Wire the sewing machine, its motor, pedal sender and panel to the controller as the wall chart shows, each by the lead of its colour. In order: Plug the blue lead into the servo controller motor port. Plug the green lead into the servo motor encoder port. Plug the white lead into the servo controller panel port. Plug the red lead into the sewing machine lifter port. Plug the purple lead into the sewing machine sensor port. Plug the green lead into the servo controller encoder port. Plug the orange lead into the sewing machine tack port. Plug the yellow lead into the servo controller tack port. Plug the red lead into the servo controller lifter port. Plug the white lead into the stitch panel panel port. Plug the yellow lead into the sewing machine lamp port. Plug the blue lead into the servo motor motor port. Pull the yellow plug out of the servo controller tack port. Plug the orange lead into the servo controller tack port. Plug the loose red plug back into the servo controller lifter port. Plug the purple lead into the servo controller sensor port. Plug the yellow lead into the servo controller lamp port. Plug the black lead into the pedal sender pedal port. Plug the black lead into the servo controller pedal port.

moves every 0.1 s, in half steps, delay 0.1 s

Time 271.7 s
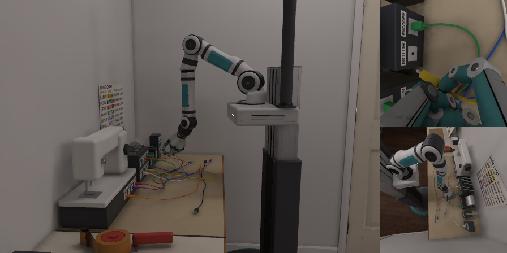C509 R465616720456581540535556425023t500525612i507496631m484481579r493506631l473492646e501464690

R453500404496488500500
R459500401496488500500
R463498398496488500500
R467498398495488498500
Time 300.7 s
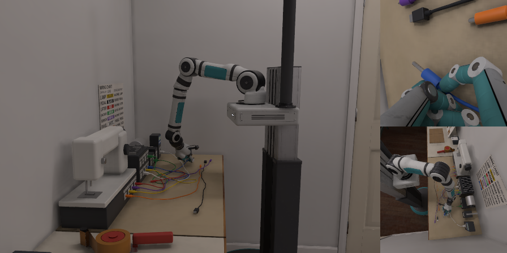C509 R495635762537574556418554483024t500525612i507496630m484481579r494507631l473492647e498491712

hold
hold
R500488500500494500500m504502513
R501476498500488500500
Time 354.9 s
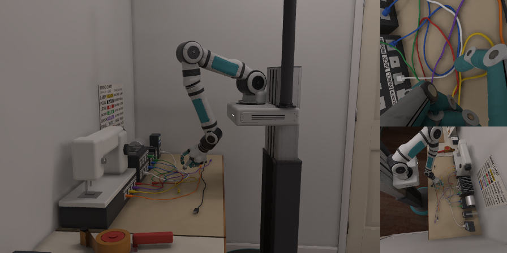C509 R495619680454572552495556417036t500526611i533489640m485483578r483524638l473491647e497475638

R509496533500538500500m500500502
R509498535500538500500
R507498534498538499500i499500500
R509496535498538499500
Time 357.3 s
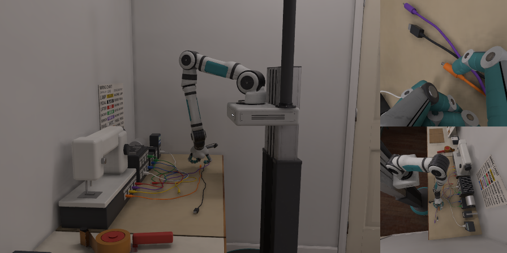C509 R512630744505574567437554445037t500526611i529490640m484483577r482524640l473491647e498483707

R502498501
hold
R502498501
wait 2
R502498501i503499504m504500515r497504504
R504498502
Ri504499504m503500514r497504504
Ri505499504m503501514r497504504
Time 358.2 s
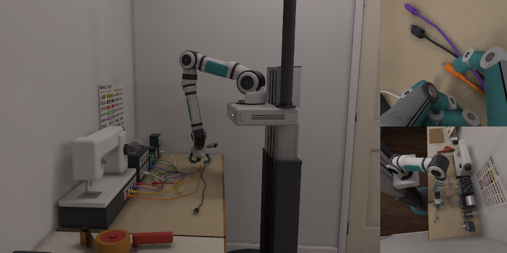C509 R512630744505574567437554445039t500526612i532490643m484482579r480527643l473491647e499482708

Ri504499503r497504503
hold
hold
hold
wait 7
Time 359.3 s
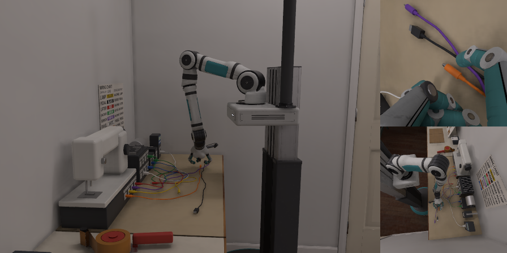C509 R512630744505574567437554445043t500525612i537488647m484482580r477531646l473491647e499482708

hold
hold
Rm501500502
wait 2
Ri499500500m500500502r500499500
hold
Ri498500500m500500502r501499500
Rm500500502r501499500
hold
Ri498501500r501499500
Rr501499500
hold
Ri498501500r501499500
Rr501499500
hold
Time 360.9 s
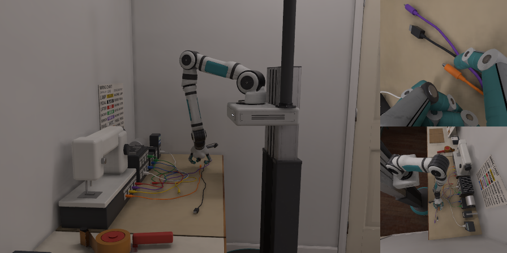C509 R512630744505574567437554445041t500526611i532490647m483482578r479529646l473491647e499482708

Ri498501500m500500502r501498500
R503502499i490503496m502500509r506491496
R503520499i490503496
R502538501i490503496m503500509r506492496
R502538501i490503495m503500509r506492495
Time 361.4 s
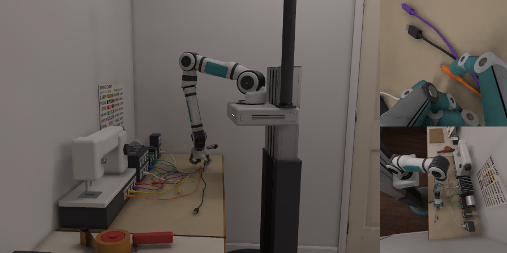C509 R512633744505574567437554445035t500526611i524492643m483481580r484521643l473491647e498484708

R503526499i491503495r506492495
R503516499i491503495m503500509r506492495
R500514500i492505494r506493494
R499512502i492506494r506493494
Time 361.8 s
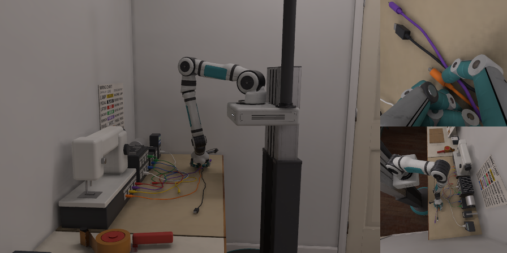C509 R512639744506574567437554445027t500525612i510492636m484481580r492511637l473491647e496491709

R500512500i493506494r505493494
R500508500i494507493r505493493
Ri494509493
R499498502i495509494
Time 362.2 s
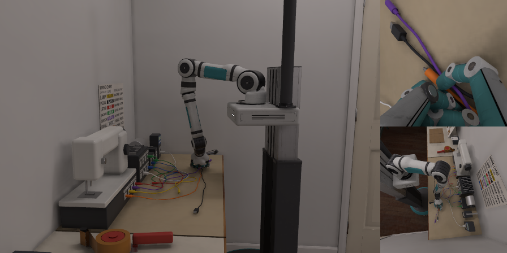C509 R512640744505574567437554445024t500525612i505493631m484481581r492507633l473491647e496493709

R499492502
R502484501
R503478499
R503474499
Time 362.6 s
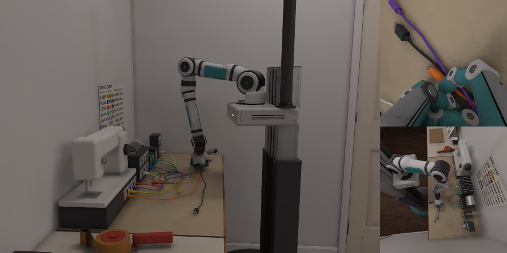C509 R512637744505574567437554445023t500525612i504498629m484481580r495506631l473491647e497490709

R501474498
R503482499
hold
hold
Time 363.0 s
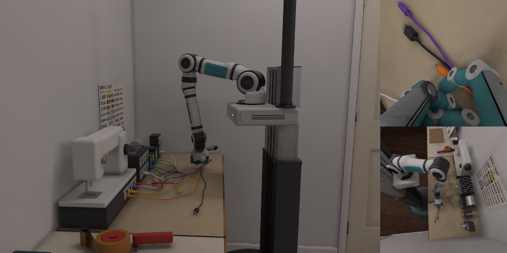C509 R512634744505574567437554445023t500525612i504498629m484481581r495506631l473491647e498486709

R500500500
Rm504502512
R502496501
hold
R502496501m504502512
hold
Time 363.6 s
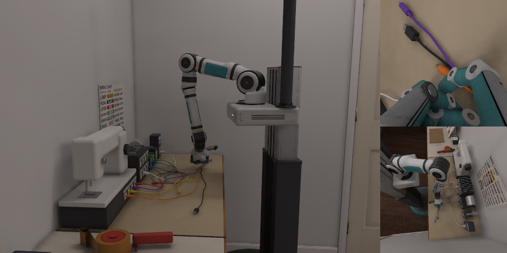C509 R512633744505574567437554445023t500525613i504498629m484481580r495506631l473491647e498486709

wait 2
Ri502502504r499502505
Ri515497510r491513509
Ri515496510r491513509
Ri515494509r490514508
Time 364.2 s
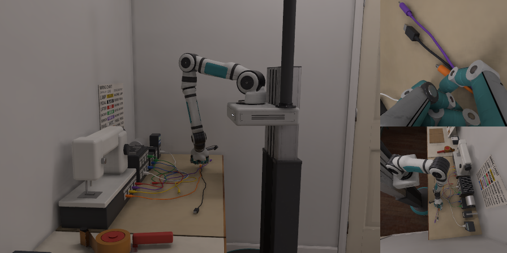C509 R512633744505574567437554445027t500525612i511497636m484481581r491512638l473491647e498486709

Ri516494508r490514507
Ri517494507r491513506
Ri515495504
Ri509497502
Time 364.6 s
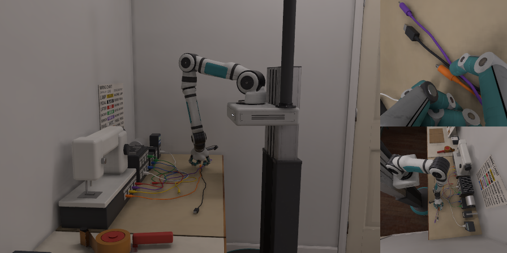C509 R512633744505574567437554445040t500525613i530490645m484481581r479529646l473491647e498486709

hold
hold
R503484499m501500502
R503474499
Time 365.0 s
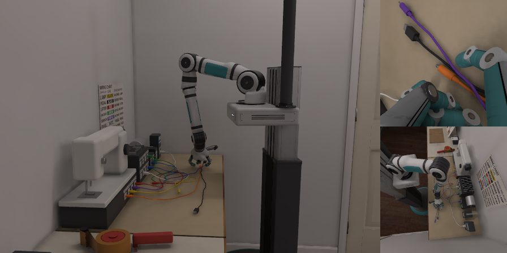C509 R512633744505574567437554445042t500525612i536488646m484481581r478531647l473491647e498485708

R502478501
R502492501m500500502
Rm500500502
hold
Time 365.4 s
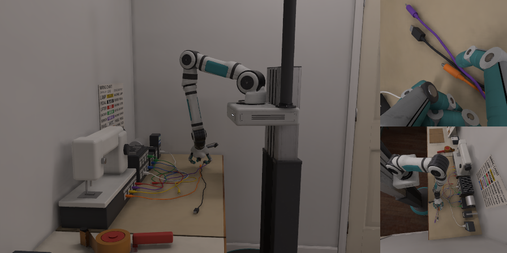C509 R512630744505574567437554445043t500526612i536488646m484482578r478531647l473491647e499482708

R499498502m504501514
R496498514502500505500
R491498525502500510500m504502514
R490498533501498512500
R489498534501498513500
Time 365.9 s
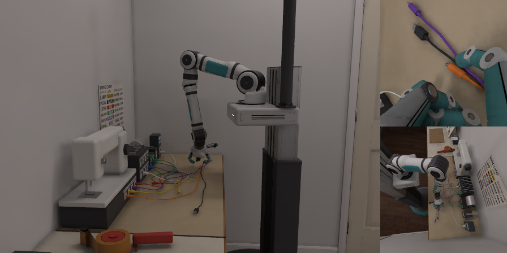C509 R510630748502574567434552445042t500525612i536488646m484482581r478531647l473491647e501482712

R491500535501498513500
R492500533501498512500
R491500531501498512500
R491500529501498512500
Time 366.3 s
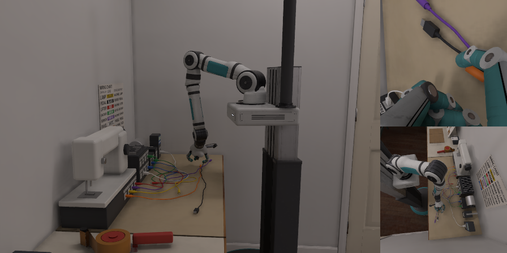C509 R508630755495573568431546445042t500525613i536488646m484482580r478531647l473491647e505483718

R494508517
R499516506
R501518498499500502500
R504516500
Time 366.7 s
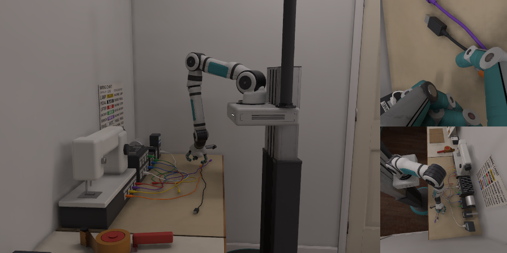C509 R507632759491573568430544444042t500525613i536488646m484482581r478531647l473491647e506485721

R513510499
R525502498
R530498496
R530498496
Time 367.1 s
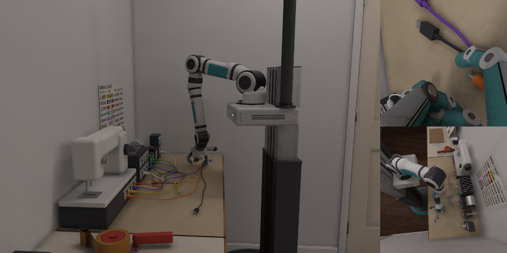C509 R510634758491573568429543444042t500525613i536488646m484482581r478531647l473491647e507487723

R528500497
R529500498
R530500501
R527496499
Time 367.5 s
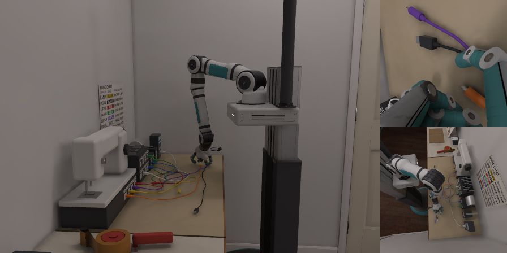C509 R516634758491573568429543444042t500525613i535488646m484482581r478531647l473491647e510488727

R513482499
R499468497501500498500m503501512
R489472482501500494500
R486488463499502488500i501500500
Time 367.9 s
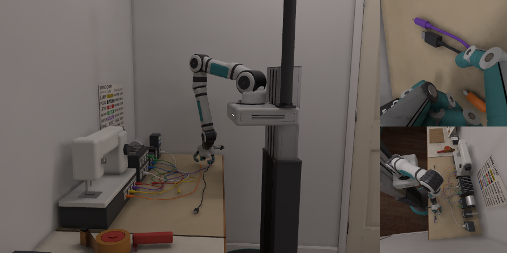C509 R518631758491573568429543444042t500525613i536488646m484482581r478531647l473491647e511485727

R483496455498502484500
R483498455498504484500
R485500456498504484500
R487500461500502485500
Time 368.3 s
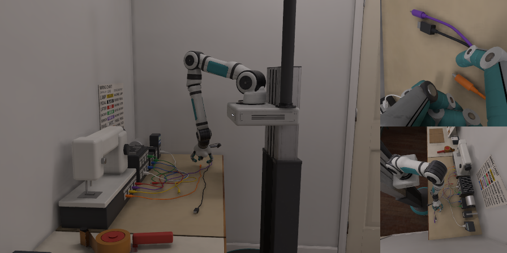C509 R514630748501574567434551445042t500525613i537488646m484482580r478531647l473491647e501482712

R492500474500502491500
hold
hold
hold
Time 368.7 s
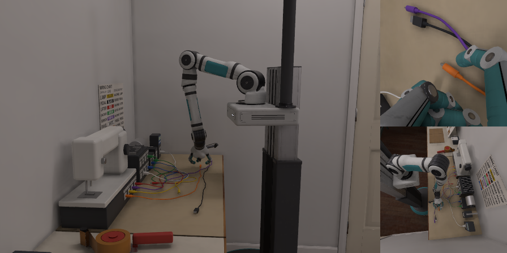C509 R512630744506574567436554445042t500525613i537488646m484482581r478531647l473491647e498482707

hold
R500498504500496500500m501500502
R501498507500494500500
Rm501500502
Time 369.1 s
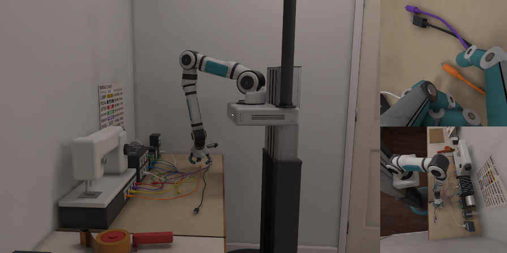C509 R512630744505574567437554445042t500525613i537488646m484481580r478531647l473491647e499482708

Rm500500502
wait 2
Ri499500500r500499500
hold
Ri498501499r501498499
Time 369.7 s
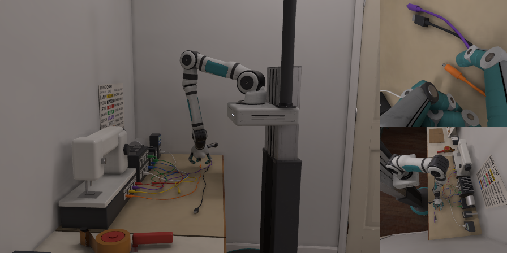C509 R512630745504574567438554444042t500525612i536488646m484482579r478530647l473491647e499482709

hold
Rm500500502
Ri498500500r501499500
Ri498500500m500500502r501499500
hold
Ri498501500r501499500
Rr501499500
hold
Ri498501500r501498500
R500502500i490503496m502500509r506491496
R500522500i490503496
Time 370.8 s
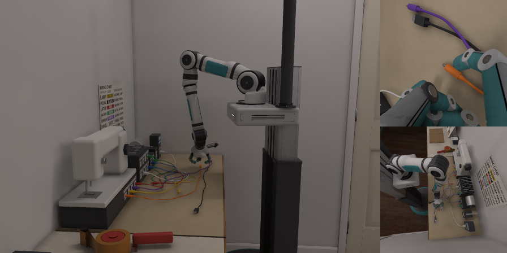C509 R512630745504574567438554444039t500526611i530490645m484482578r481526646l473491647e499482709

R502540501i490503496r506492496
R502540501i490503495m503500509r506492495
R502528501i491503495m503500510r506492495
R503518499i491503495r506492495
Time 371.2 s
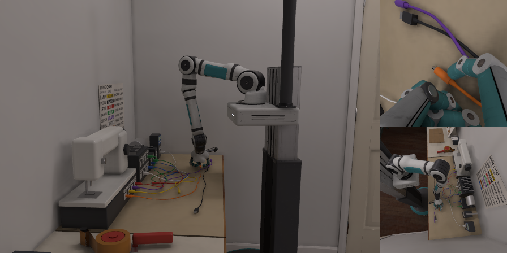C509 R512638745504574567438554444030t500525612i517494639m484481580r489515640l473491647e497490710

R501514498i491503494r506493494
R501510498i492503494m503500510r505493494
R500508500i492504494r506493494
R501506503i493505493r506494493
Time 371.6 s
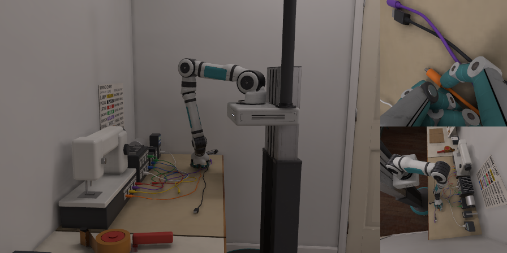C509 R512640745504574567438554444024t500525612i509494634m484481580r494508634l473491647e497493710

Ri494507493r506494493
Ri494509493m503501509r507495493
hold
Rr506497495
Ri495507495
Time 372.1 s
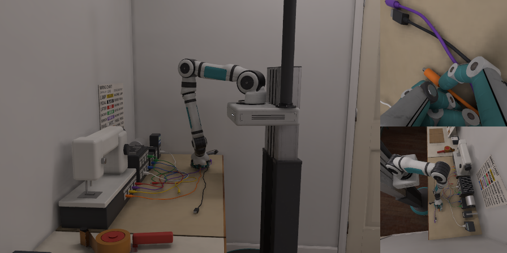C509 R512640745504574567438554444023t500525612i507495632m484481581r494506632l473491647e497493710

R499498502
R499494502
R500486500
R502478501
R503474499
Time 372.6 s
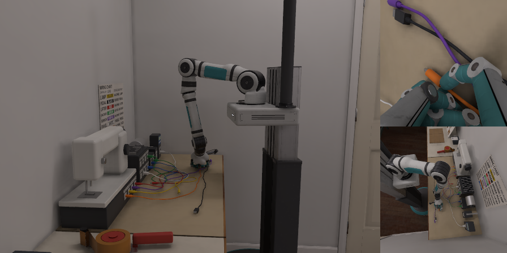C509 R512638745504574567438554444023t500525613i508496633m484481580r495508632l473491647e497490710

R503474499
R503482499
hold
hold
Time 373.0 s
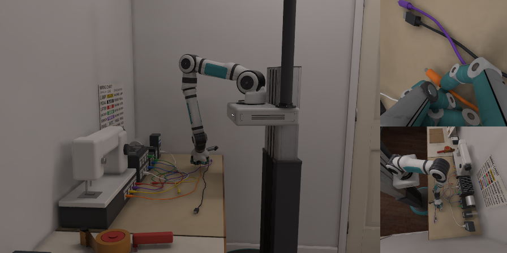C509 R512634745504574567438554444023t500525612i508496633m484481580r495508632l473491647e498487710

hold
hold
R499482497500496500500m504502513
R497464492500492500500
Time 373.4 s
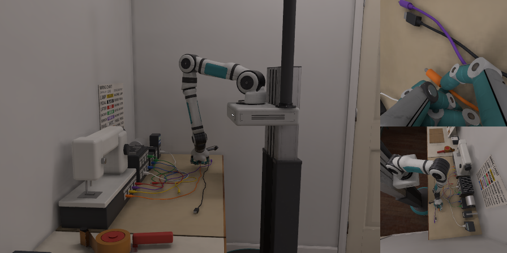C509 R512633745503574567438554443023t500525613i508496633m484481580r495508632l473491647e498486709

R492454479500484500500
R487454466500474500500
R479458453500468500500
R473466448498464499500
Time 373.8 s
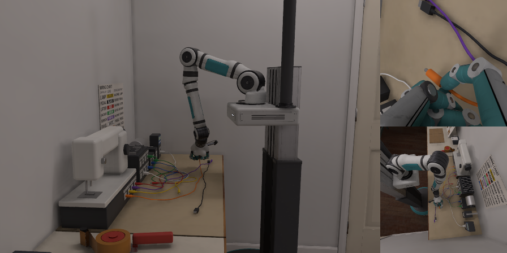C509 R508624738492574566449554433023t500525613i508496633m484481581r495508632l473491647e499477703

R467476446498462499500
R467482448499462502500
R466486449499462502500
R464486453498464499500
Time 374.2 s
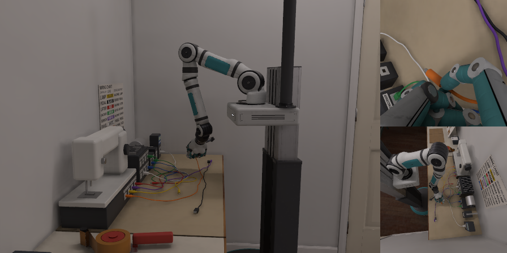C509 R501620728477575562467554423023t500525613i508496633m484481581r495508632l473491647e498474697

R463490455498464499500
R463492455498462499500
R462496457498462499500
R459500460498462499500
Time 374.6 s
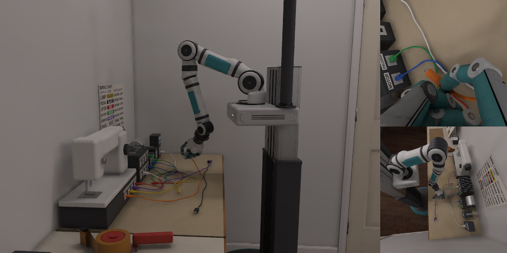C509 R492618717460576552492553416023t500525613i508496633m484481581r495508632l473491647e496471690

R458502461497462501500
R458502461497462501500
R455502462500462500500
R450504464500462500500
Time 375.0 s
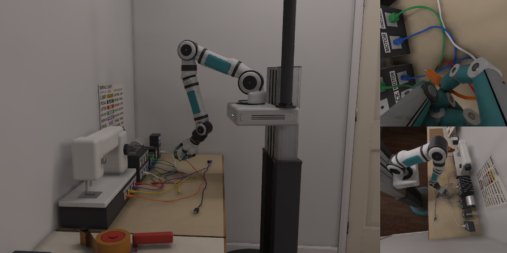C509 R482619708448576538516553417023t500525613i508496633m484482581r495508632l473491647e496471689

R448508465498462499500
R446512469498462499500
R440516473498462499500
R436518476498464499500
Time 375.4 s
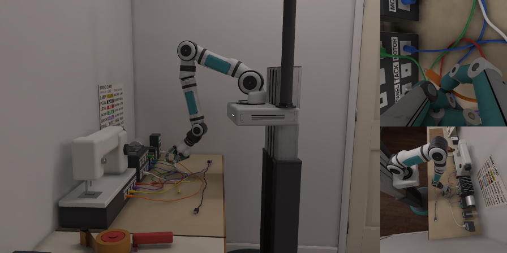C509 R469622700440577522539552424023t500525614i508496633m484481581r495508632l473491647e496472690

R438522481498466499500
R442524487498470499500
R446524493500480500500
R451522498
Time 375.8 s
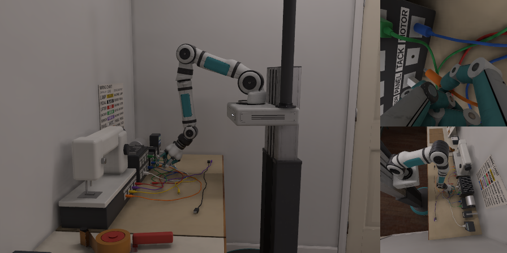C509 R457626697437577510553552433022t500525613i508497633m484482581r495508632l473491647e495475692

R462518501
R475514502
R490506502
hold
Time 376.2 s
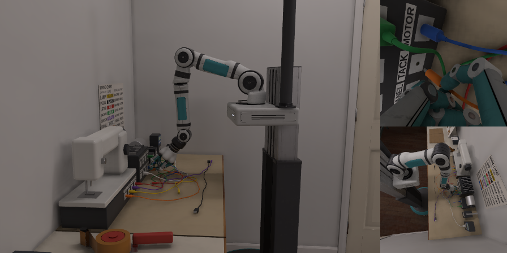C509 R450630697437577509555552434023t500525613i508497633m484482581r495508632l473491647e492480691

R502498501
hold
hold
R496502498499500502500
R491504496
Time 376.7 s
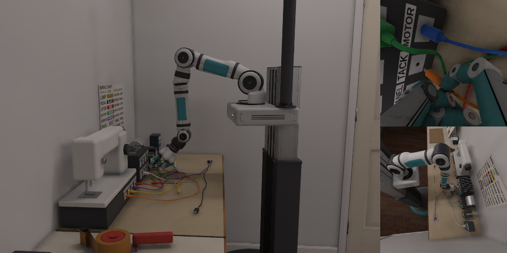C509 R450630697437577509554552434022t500524613i508497633m484482581r495508632l473491647e492480691

R487506494499502502500
R487506494
R489508495501500503500
R488506497500500504500
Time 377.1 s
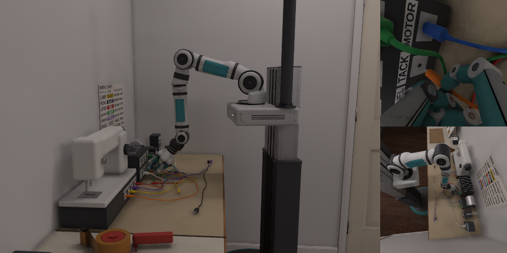C509 R446632696436576509553553434023t500524614i508497633m484482581r495508632l473491647e491483689

R489502500
R491498500
R491498500
R488498501
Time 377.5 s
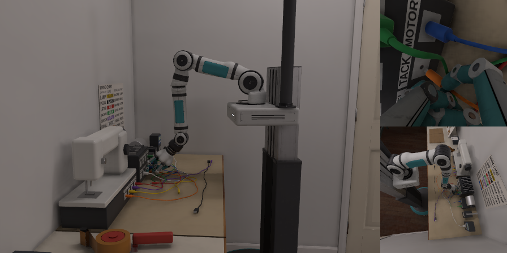C509 R445633696435576509552553433023t500524613i509498633m484482581r496509632l473491647e491484689

R486496502
R481494503
R479496504
R477496503i492501495r503492495
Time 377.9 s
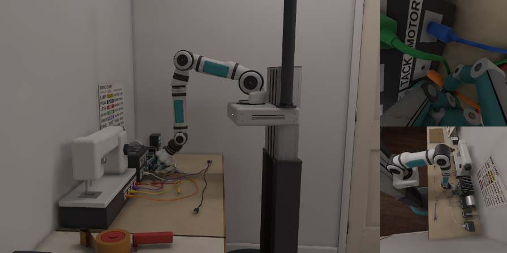C509 R444633696436576509553553433024t500524613i511500632m484482581r497511632l473491647e491484688

R477496503
Ri491501495
hold
hold
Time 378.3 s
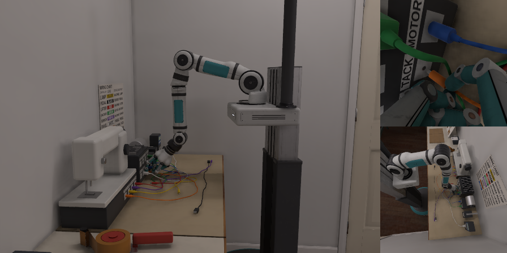C509 R444633695436576509553552433025t500524613i512501633m484482581r498513633l473491647e491484688

R485498504
R492498503
R497500503
R502500501
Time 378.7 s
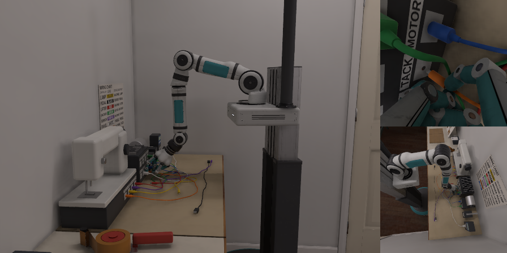C509 R444633696436576509553553433024t500524613i511499633m484482581r497512632l473491647e491484689

R506498501
R511498500
R518498499i493505495r505494495
R521498498i494506495
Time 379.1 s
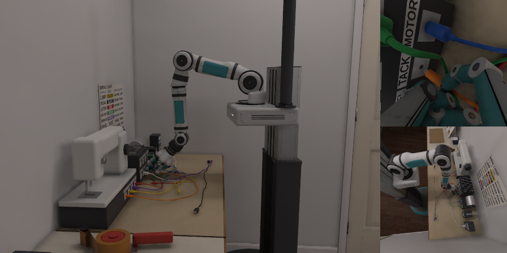C509 R446633695435576509552553433023t500524614i509497633m484482581r495508632l473491647e491484689

R513496499i495507494r506496495
R506498501
hold
hold
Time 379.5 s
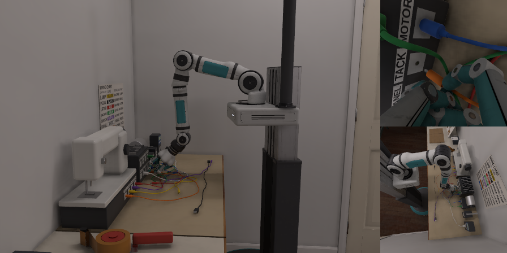C509 R448633695435575509552553433023t500524613i510498633m485482581r496509633l473491647e491484689

R498494504499500497500
R497490507500500496500
R494488508501500494500
R494490508501500494500
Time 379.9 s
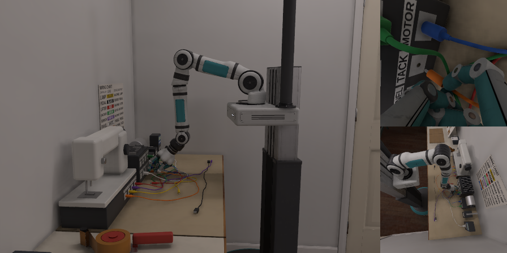C509 R447632696437577509554552433023t500524614i510498633m484482581r497510633l473491647e492481689

R491494505
R492498503
R493498501
R493498501
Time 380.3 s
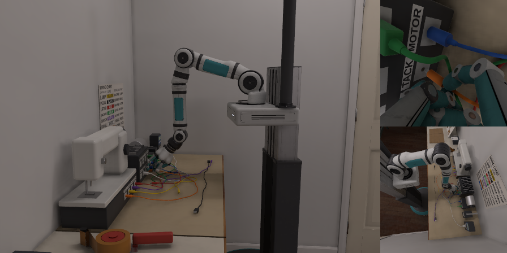C509 R445631697438578509555551433023t500524613i510499633m485482582r497510633l473491647e492481689

R493498501
R493498501
R490496502
R488496501
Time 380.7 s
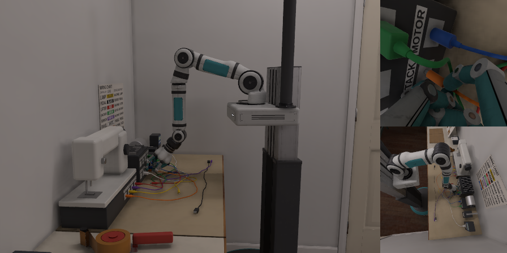C509 R444631697439578509555551433023t500524614i511499633m484482581r497510633l473491647e492481689

hold
hold
R493498501l498499501
Rl498498501
Rl497497502
